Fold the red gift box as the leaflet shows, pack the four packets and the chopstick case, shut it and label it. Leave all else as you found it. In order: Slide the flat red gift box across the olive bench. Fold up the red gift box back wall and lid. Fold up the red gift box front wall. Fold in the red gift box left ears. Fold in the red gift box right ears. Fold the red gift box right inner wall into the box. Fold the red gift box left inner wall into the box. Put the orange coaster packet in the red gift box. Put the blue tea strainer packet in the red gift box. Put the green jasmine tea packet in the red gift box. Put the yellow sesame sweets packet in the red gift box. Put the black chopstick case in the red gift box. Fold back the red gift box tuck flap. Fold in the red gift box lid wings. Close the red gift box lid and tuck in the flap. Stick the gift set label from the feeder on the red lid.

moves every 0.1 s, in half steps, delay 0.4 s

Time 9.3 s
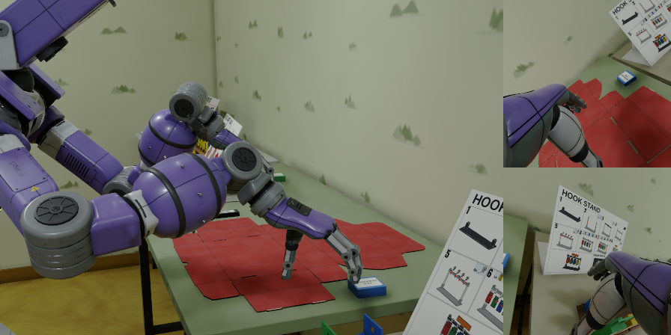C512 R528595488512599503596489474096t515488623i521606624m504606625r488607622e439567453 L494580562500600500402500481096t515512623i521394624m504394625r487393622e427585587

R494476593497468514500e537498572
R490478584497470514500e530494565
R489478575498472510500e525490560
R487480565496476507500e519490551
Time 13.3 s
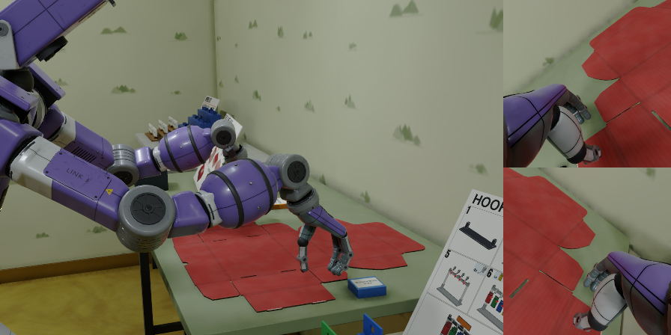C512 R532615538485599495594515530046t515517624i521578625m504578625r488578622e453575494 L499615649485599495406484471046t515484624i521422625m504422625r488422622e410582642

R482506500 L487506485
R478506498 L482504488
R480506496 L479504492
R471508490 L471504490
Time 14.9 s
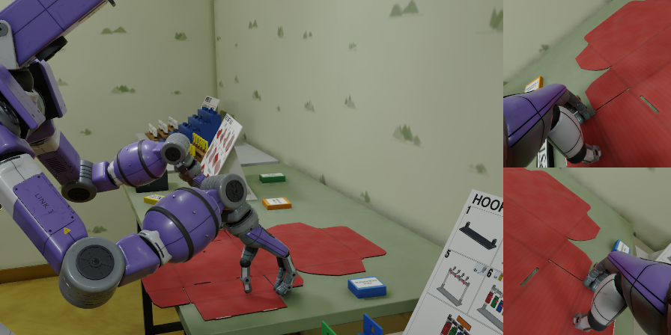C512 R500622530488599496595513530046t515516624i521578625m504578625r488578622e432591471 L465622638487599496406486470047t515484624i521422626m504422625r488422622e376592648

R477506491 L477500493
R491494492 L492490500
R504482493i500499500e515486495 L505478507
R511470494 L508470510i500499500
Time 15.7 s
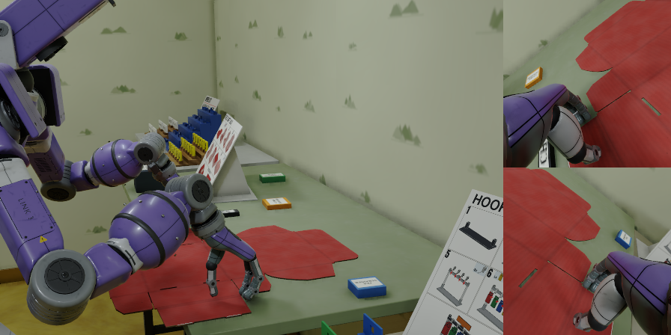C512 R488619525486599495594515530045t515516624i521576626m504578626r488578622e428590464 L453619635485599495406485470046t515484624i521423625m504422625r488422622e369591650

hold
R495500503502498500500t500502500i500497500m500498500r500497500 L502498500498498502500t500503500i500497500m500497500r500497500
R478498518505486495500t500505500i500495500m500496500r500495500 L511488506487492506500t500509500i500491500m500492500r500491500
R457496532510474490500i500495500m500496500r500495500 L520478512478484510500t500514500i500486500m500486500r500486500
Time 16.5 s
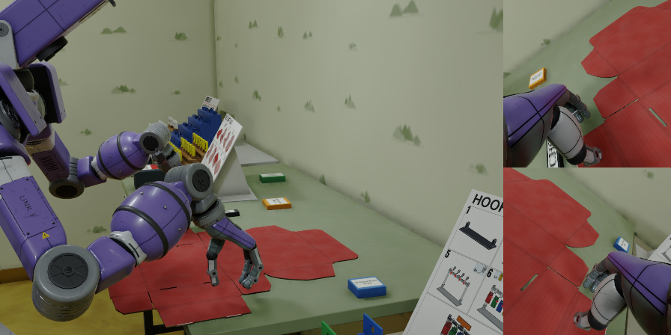C512 R484615529489599498591511539039t515520624i521574626m504574625r488574622e426590462 L455613637482597486408478467063t515492624i521414625m504414625r488413622e374590651

R451494541513466486500t500504500i500494500m500496500r500495500 L524474513471480513500e524456531
R459494543513466486500t500504500i500494500m500496500r500495500 L524474515471478513500e526460525
R466494546513466486500t500504500i500494500m500496500r500495500 L524476515471478513500e525468517
R470494549514466489500t500504500i500494499m500496500r500495500 L524478515471480513500e526470515
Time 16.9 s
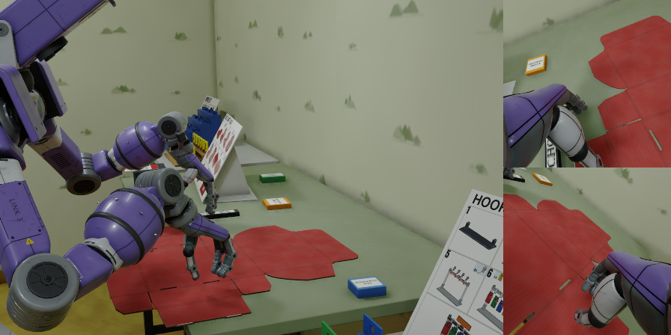C512 R472614537499600505579497561029t515524624i521566626m504569625r488568622e419591458 L461607639476589462417460461096t515511623i521396625m504395625r487395622e384586653

R470494549514468489500t500504500i500494499m500496500r500495500 L524480515471480513500e527478505
R468496549513468486500t500504500i500494500m500496500r500495500 L522484514471480513500e524480505
R458502557513468486500t500504500m500496500r500495500 L524488513471480513500e524478505
R448510565512472490500t499504500i500495500m500496500r500494500 L524492513471480513500e527486499
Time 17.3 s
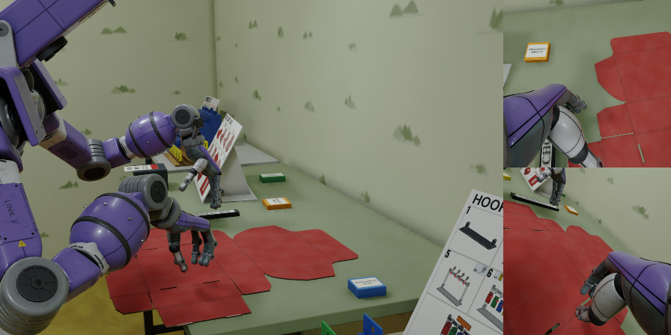C512 R465613548507599516561483578018t515528624i521559626m504564625r488562622e417592457 L466601641475576439428443459096t515512623i521396625m504394625r487394622e389578658

R444518566507482493500t499505500m500496500r500494500 L526494511471480513500
R441528562505490497500t500505500m500496500 L527500509471478513500
R442532544502496498500t500505500m500495500 L527504507471478513500
R448534526t500505500m500495500 L528510503471480513500
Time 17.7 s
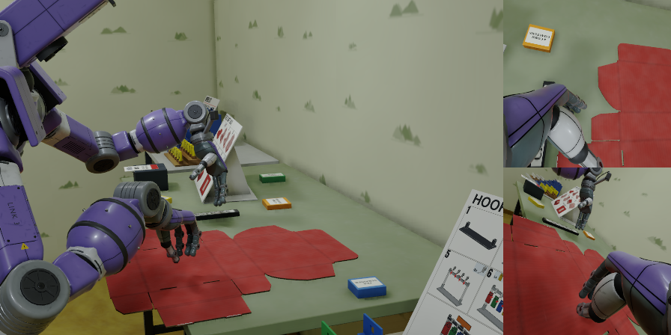C512 R456613560511596526540471587008t515533624i521553626m504559625r488555622e415595460 L471598643479558421440429463096t515512623i521396625m504394625r487394622e395574658

R460528506t500505500m500495500 L529512506471480513500
R471522492t500502500i500499500m499500500 L531514508471480513500
R478520486t501511497i499494498m500498499 L529518508471480513500
R479522484t503521491i499486494m500494497 L528524501473482513500
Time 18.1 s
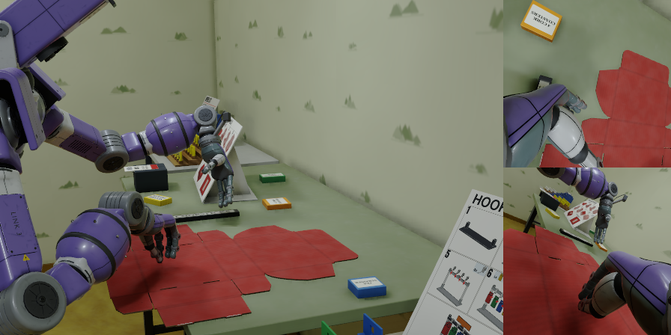C512 R444619570512595529535469588000t515538625i521551625m504554625r488551622e408602467 L477598644487537408453416473096t515512623i521396625m504394625r487394622e402573655

R478524486t505530484i498479490m501490495 L525536489482486511500
R480522486t506530483i497478489m501490495 L519542477491492504500
R486520489 L510532482498496502500
Rt506527484
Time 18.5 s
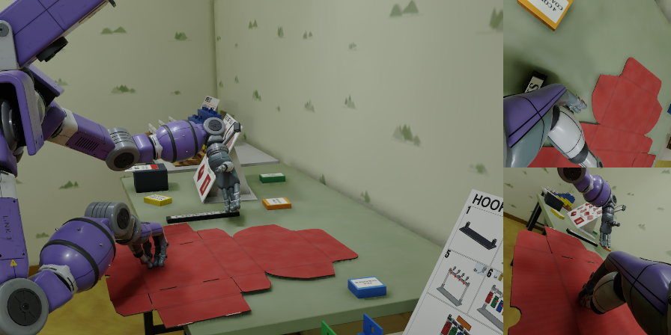C512 R439623568512595529535468588000t514546623i522552626m504552625r488551622e403602464 L484601645498515401465407487096t515512623i521396625m504394625r487394622e411571651

Rm501490495 L502502500
R502508498
hold
hold
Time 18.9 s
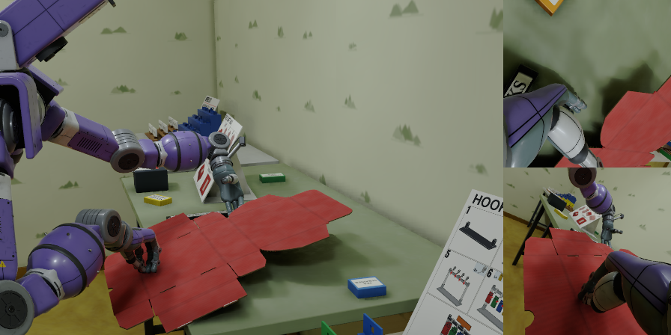C512 R436625566513595529535468588000t513549622i522550625m504552625r488551621e399601461 L486607642502510401468406490096t515512623i521396625m504394625r487394622e413572648

hold
hold
hold
hold
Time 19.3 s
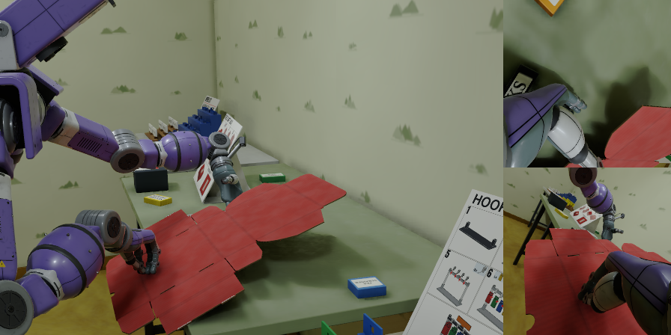C512 R436625566512595529535468588000t513549622i522550625m503551625r488550621e399601461 L486607642502511401468406489096t515512623i521396625m504394625r487394622e413572648

L510500469
L520500439
L523500427
R506504499 L519500436
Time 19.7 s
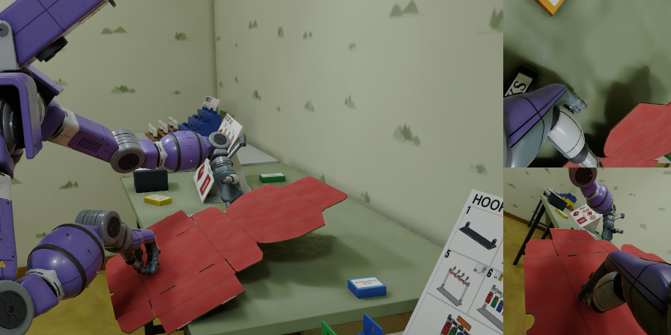C512 R436625566512595529535468588000t513549622i522550625m503551625r488550621e399601461 L486607642502511401468406489096t515512623i521396625m504394625r487394622e413572648

R520494510 L512500462
R539480520500502502500
R553474523502508498500 L502500500
R553476519507514495500
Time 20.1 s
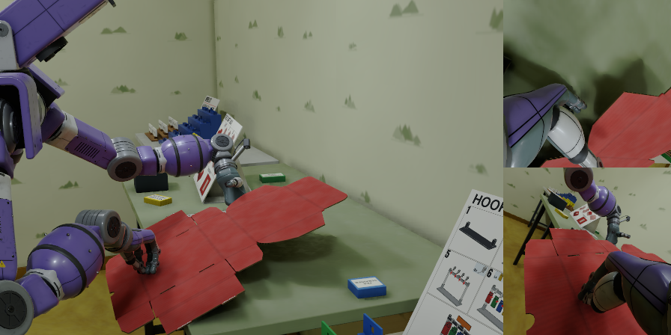C512 R436625567512595529535468588000t513549622i522549625m503551625r488550621e400601462 L490607628502511401468406489096t515512623i521396625m504394625r487394622e412579644

R543482509512520492500 Li500498499
R531492498516526491500
R520502490516530491500
R517504487516530489500
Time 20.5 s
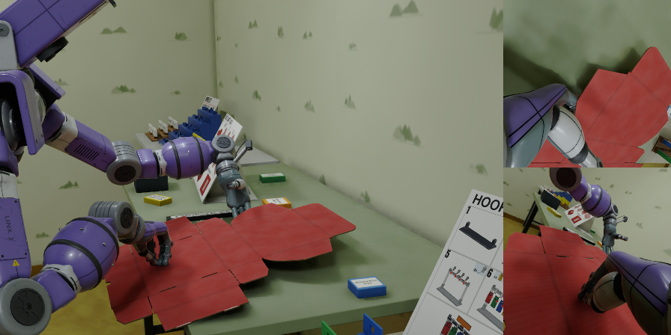C512 R446621571515594530539466586000t513549621i522549625m503551625r488551622e405603468 L491607627502511401468406489096t515512623i521396625m504394625r487394622e412579644

R520510490514528489500 Li501495499
R524518492512526490500
R515530497509516494500 Li501496498
R505536497503508496500 L498500500500500498500
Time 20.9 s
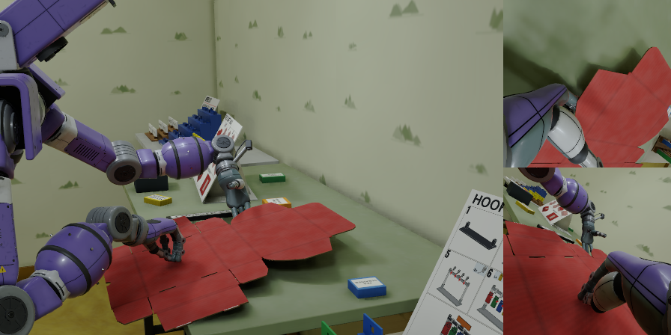C512 R452620570528589537553454571000t513549621i522549625m503551625r488551622e392606470 L491607627502511401468406489096t515512623i521397625m504394625r487394622e412579644

R498528498 L493500493505500485500
R498524498t506521488i497481491m501491496r500496500 L484498487510500471500i500502501
Rt505515492i497484493m501492497 L479490484511500465500i500503502
Rt504510495i498487495m501494498 L475478481511500465500i499505502
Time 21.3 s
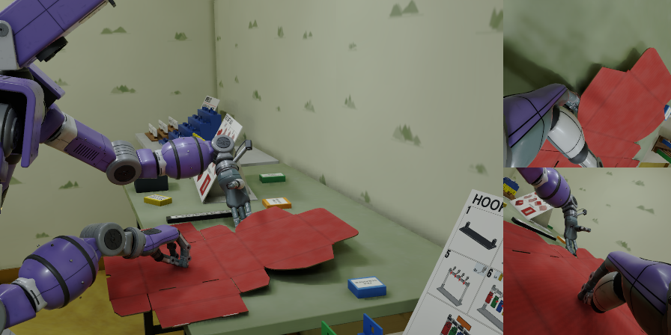C512 R455623569538584539558446561000t513550621i522549625m503552624r488551622e382608474 L491607627502511401467406489096t515512623i522391622m504394625r487394622e411579644

Rt504505498i498491496m502495499 L466454475509500467500i499506502
Rt503500501i498494498m501497500r500498499 L455436471508502471500i499506502
Rt503498501i498496498 L445434471508502471500i500508503
L437442469508502471500i500509503
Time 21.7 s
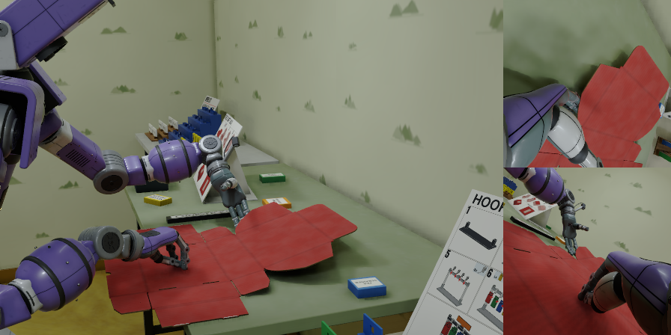C512 R455623569539583539558445560000t512550621i522549625m503552624r488548622e381608474 L487605624505517402450415483096t515512623i522390622m504394625r487394622e402586645

Rm501497499 L429454470508502471500i501509503
L421464468506502471500i501510503m501502500
Rt503499501 L417478465506504471500i501510503m501503500
L417492465508504471500i502511503
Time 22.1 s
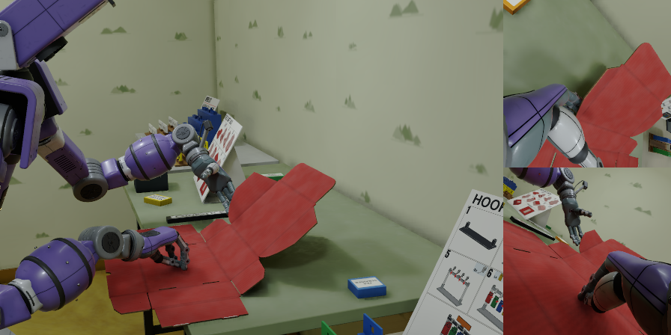C512 R455623569539583539558445560000t512550621i522549625m503553625r487547622e381608474 L475592619511524403430432476096t515512623i520391623m504392625r487394622e383592647

L415508467508504471500i502512503
L416524471506504471500i502512503m500502501
L420538472508504471500i501513504m500500501
L430542474507502473500i501511503
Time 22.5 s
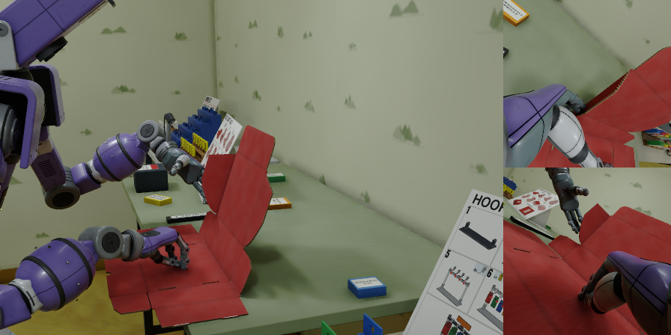C512 R455623569539584539558445560000t513550621i522548625m504553625r487547621e381608474 L458587612516528405418451471096t515512623i520395624m504394625r487394622e363597644

L465526483m500499500
L507500497498502502500i501507501
L547478511493504515500i501505501
L571468522491504525500i501504501
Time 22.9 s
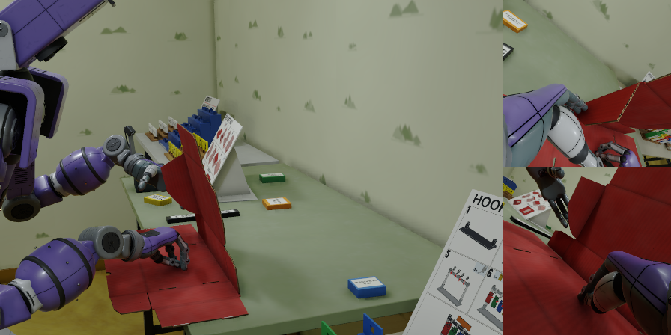C512 R455623569539584539558445560000t513550621i522548625m504553625r487547622e381608474 L441594607522530407409471469096t515512623i521401626m504394626r487394622e340600628

L580468526490502529500i501503501e607482576
L576478527490500529500i501502500e601478559
L576490529491500527500
L573502533491502523500i500501500
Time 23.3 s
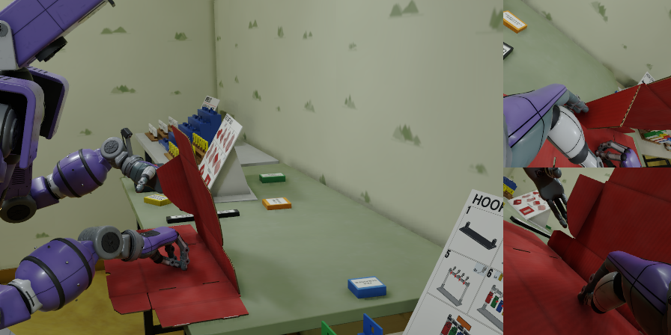C512 R455623569539584539558445560000t513550621i522548625m504553625r487547622e381608474 L448590609519529406412463471096t515512623i521403627m504394626r487394622e349599636

L565510533494500521500
L553516529494500519500i500502501
L548520528494500519500i500501500
L541522529495498517500
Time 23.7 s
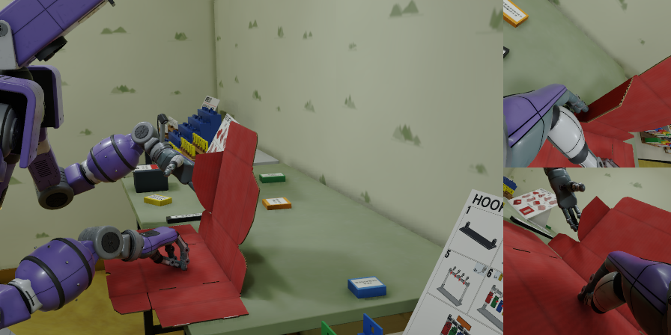C512 R455623569539584539558445560000t513550621i522548625m504553625r487547622e381608474 L461587615514526404419447474096t515512623i521403626m504394626r487394622e364596645

L537522532497498516500i500498499
R500522498497498506500 L531524539497500516500i500493499
R502510500492488509500 L513520558498500512500i500492498
R502498500486480511500 L496516575
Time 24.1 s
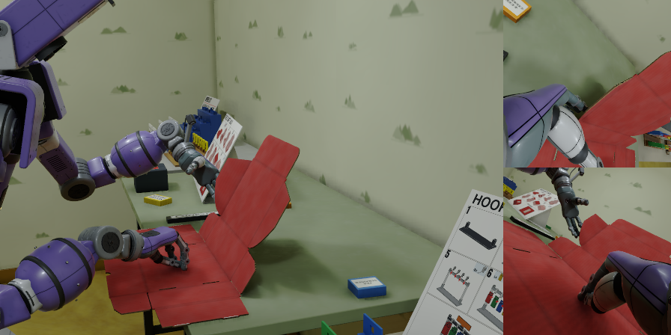C512 R455623569539584539558445560000t513550621i522548625m504553625r487547622e381608474 L472590621510523403428435477096t515512623i521404627m504394626r487394622e378591649

R500486500484474511500 L484510582499498504500i500497499
R498478500484472511500i499498499r500504500 L479504573
R502472500486474509500 L485500546
R504472501486474509500t504503499
